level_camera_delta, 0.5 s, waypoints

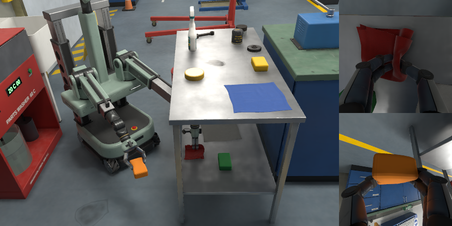R -248 1128 1140, 43 67 -60, 82 -1 58, 58, tips 0 -41 146, 12 35 147, -12 31 147. L 89 1254 1401, -1 99 -16, 5 16 99, 6, tips 0 10 145, 12 -13 145, -12 -12 146. Camera 1553, -4 57 82, 100 6 0

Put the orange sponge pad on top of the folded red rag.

R500500500500500500484t500508499i500493499m500495499 L500501510507499499534t500519501i500485501m500485501
